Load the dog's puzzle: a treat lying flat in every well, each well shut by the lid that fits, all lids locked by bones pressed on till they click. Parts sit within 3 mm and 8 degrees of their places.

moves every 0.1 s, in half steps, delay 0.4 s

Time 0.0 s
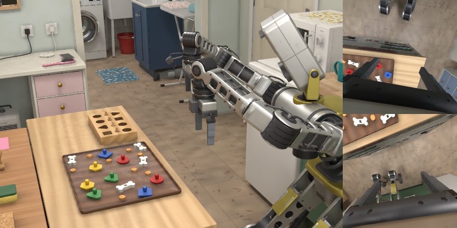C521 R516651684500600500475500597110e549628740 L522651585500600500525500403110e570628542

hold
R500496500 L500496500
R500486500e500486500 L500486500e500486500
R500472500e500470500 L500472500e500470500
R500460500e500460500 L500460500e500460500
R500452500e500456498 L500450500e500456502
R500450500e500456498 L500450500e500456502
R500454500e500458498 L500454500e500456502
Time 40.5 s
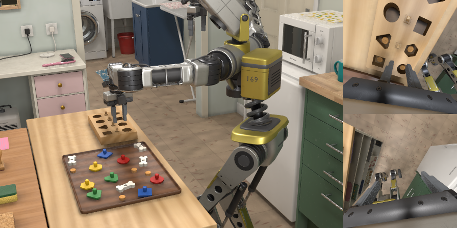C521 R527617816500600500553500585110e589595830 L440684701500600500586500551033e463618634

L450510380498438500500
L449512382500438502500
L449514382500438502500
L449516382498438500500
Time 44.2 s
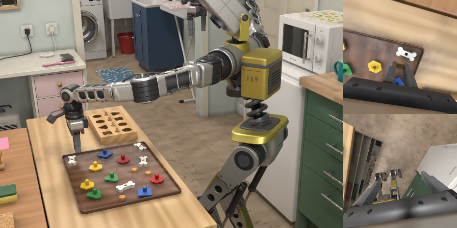C521 R527617816500600500553500585110e589594831 L409686646500600500465500594020e475621616

L511484620
L511492620
L512502618e468490577
L512508618
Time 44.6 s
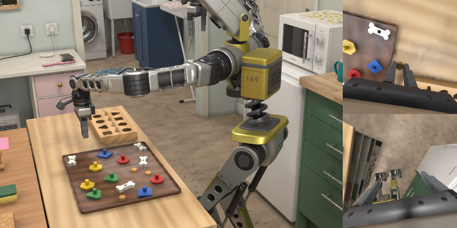C521 R527617816500600500553500585110e589594831 L412684672500600500465500594020e468619625

L510508616
L510510610
L510508593
L509506572
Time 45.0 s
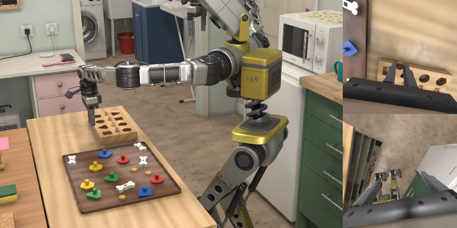C521 R527617816500600500553500585110e589594831 L414683698500600500465500594020e460617641

L505502545
L501502519
L499500504
hold
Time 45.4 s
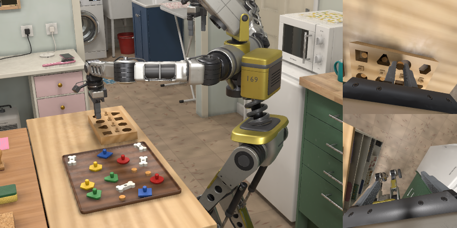C521 R527617816500600500553500585110e589594830 L416684721500600500465500594020e456618660

hold
L500518498
L501534496
L501534496
L500522498
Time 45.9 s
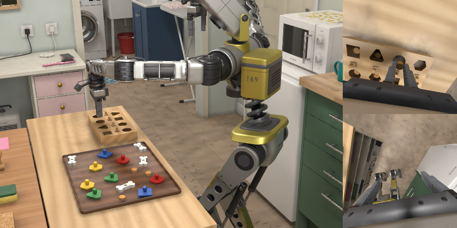C521 R527617816500600500553500585110e589595830 L417685725500600500465500594020e456618665

L500510500
L500504500
hold
hold
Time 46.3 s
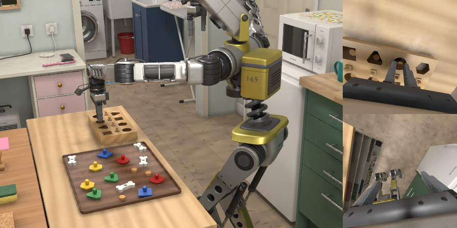C521 R527617816500600500553500585110e589595830 L417690724500600500465500594020e455621665

L500500500500500500514
L500500500500500500513
hold
hold
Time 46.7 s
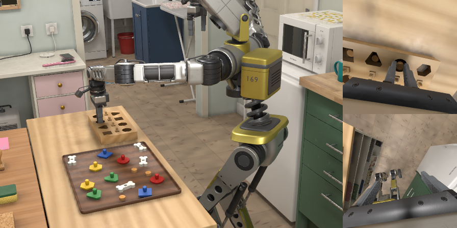C521 R527617816500600500553500585110e589595831 L417691724500600500465500594020e456621665

L500496500
L500476500
L501458496
L510468478
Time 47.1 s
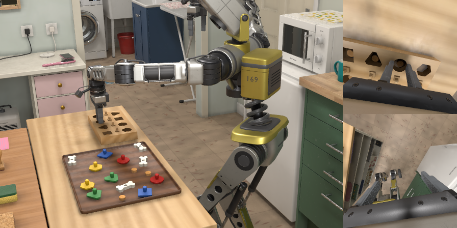C521 R527617816500600500553500585110e589595831 L417691724500600500465500594033e456621665

L522488452
L534496424
L543494404
L549492388
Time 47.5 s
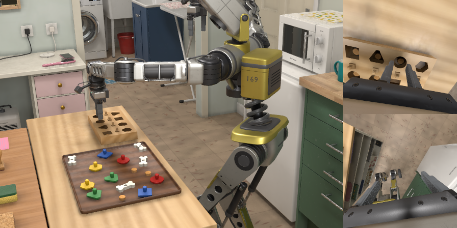C521 R527617816500600500553500585110e589595830 L417686723500600500465500594033e456619664

L553492381
L553496377
L553498377
L553508377
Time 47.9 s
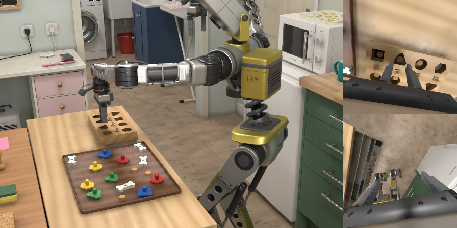C521 R527617816500600500553500585110e589595830 L425684706499600500465500594033e458618646

L553516377
L553518377
L553514377
L553512379e618524439
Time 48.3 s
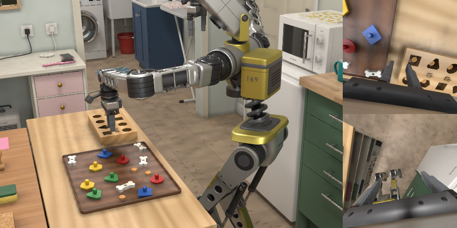C521 R527617816500600500553500585110e589595831 L435683683499600500465499594033e472619620

L553514379
L551516387
L547514394
L537510417
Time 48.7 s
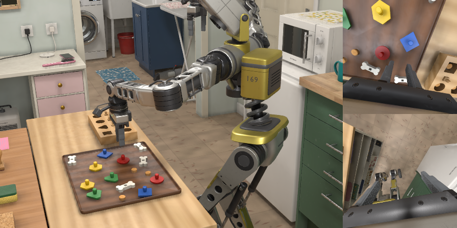C521 R527617816500600500553500585110e589595831 L448687652500600500465500594033e494623601

L526508438e557506494
L513506466
hold
hold
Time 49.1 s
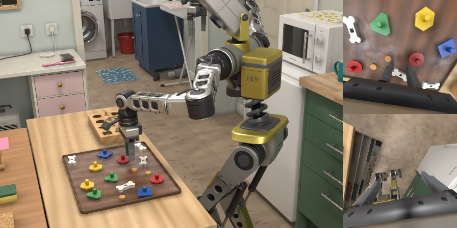C521 R527617816500600500553500585110e589594831 L459690629500600501465499594033e519626593

hold
L502520500
L503538503
L501536502
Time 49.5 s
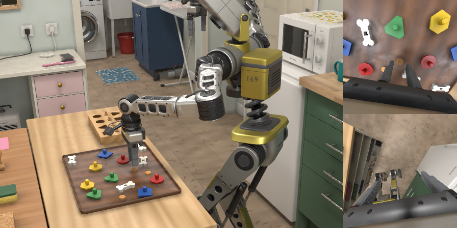C521 R527617816500600500553500585110e589594831 L462691623500600500465500594033e527627592

L500522500
L500512500
L500504500
hold
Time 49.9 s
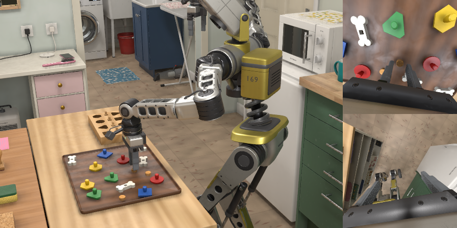C521 R527617816500600500553500585110e589594831 L462696623500600500465500594033e526627592

hold
L500500500500500500483
hold
hold
hold
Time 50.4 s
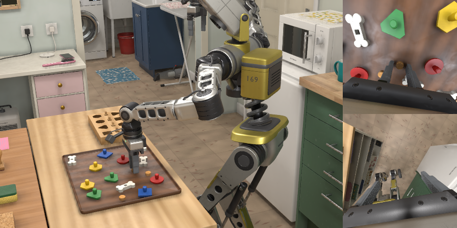C521 R527617816500600500553500585110e589594831 L462698623500600500465500594033e525627592

L500484500
L500454500e513504499
L499446514e502504500
L493464537e479498501
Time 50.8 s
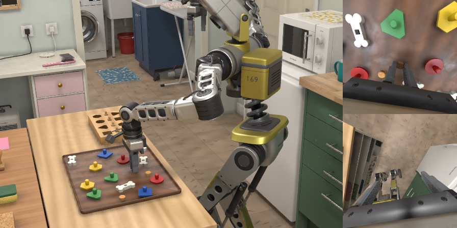C521 R527617816500600500553500585110e589594831 L462698623500600500465500594020e525627592

L483482566e450494504
L477486593e423494510
L472486613e400490520
L471486625e386488533
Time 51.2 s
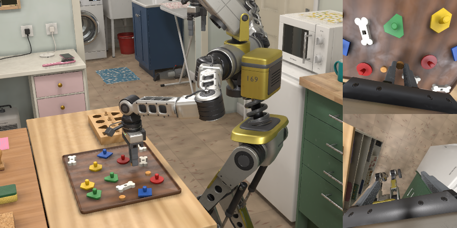C521 R527617816500600500553500585110e589594831 L462692623500600500465500594020e526627592

L469486630
L469488630
L469488630
L470482629
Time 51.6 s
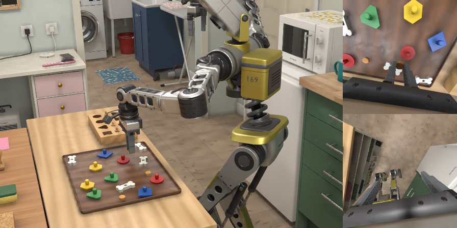C521 R527617816500600500553500585110e589595830 L457687643500600500465500594020e510625595

L470484629
L469494630
L469502630e426482615
L469506630e439484619
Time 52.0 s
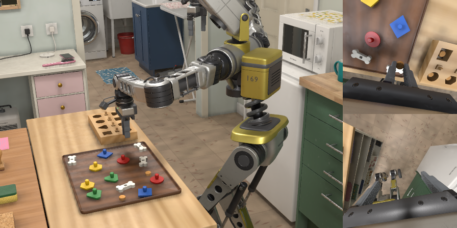C521 R527617816500600500553500585110e589594831 L450684671500600499465501594020e484621608

L468508626
L472510619
L475508601
L481506578
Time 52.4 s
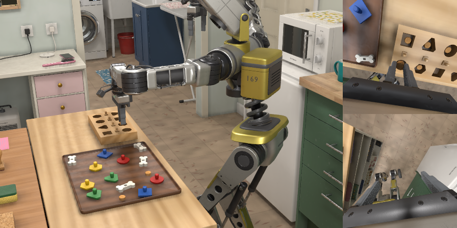C521 R527617816500600500553500585110e589594831 L444683700501600499465501594020e464617632

L486504548
L493500519
hold
hold
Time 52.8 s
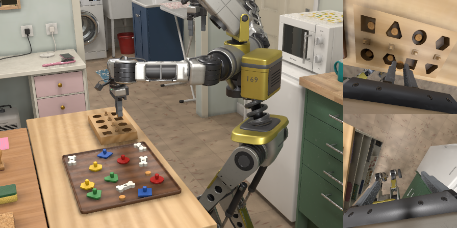C521 R527617816500600500553500585110e589595830 L438684725501600499465501594020e456616657

hold
L500520500
L500536498
L500536498
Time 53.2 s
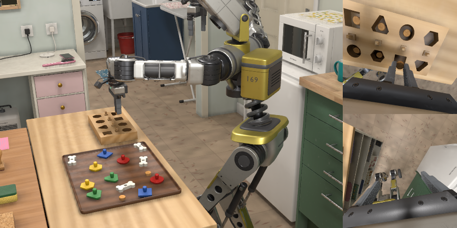C521 R527617816500600500553500585110e589595830 L436685732500600500465500594020e456617663

L500524500
hold
hold
hold
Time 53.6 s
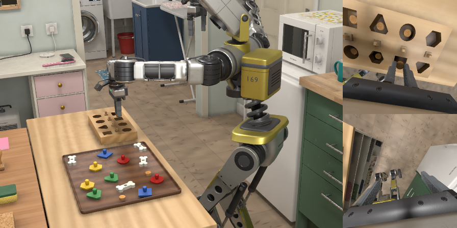C521 R527617816500600500553500585110e589595830 L436688731500600500465500594020e456619663

L500500500500500500515
L500500500500500500513
hold
hold
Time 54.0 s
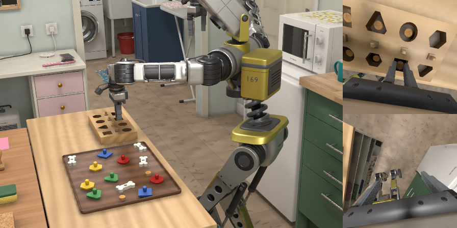C521 R527617816500600500553500585110e589595830 L436691731500600500465500594020e456620664

L500488500
L500466500
L505460487
L513478466
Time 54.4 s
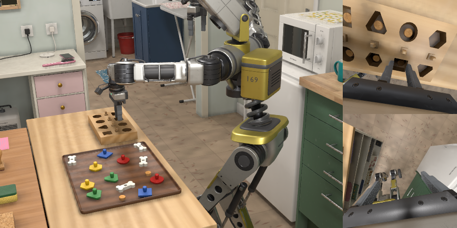C521 R527617816500600500553500585110e589595830 L436691731500600500465500594033e456620664

L520494437
L528496412
L535494395
L539494384e539494386
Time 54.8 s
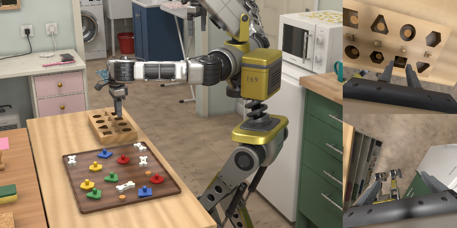C521 R527617816500600500553500585110e589595830 L437686731500600500465500594033e456618662

L541494378
L541494378
L541502376
L541510376498500500500
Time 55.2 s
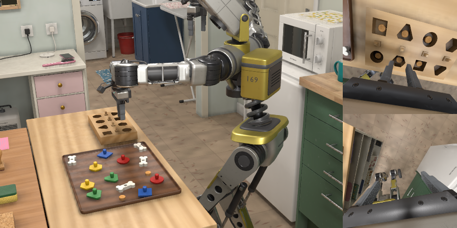C521 R527617816500600500553500585110e589595830 L443685713500600500465500594033e459617643

L541512378
L541510378e618526414
L541510378e628530427
L541510378e636530441
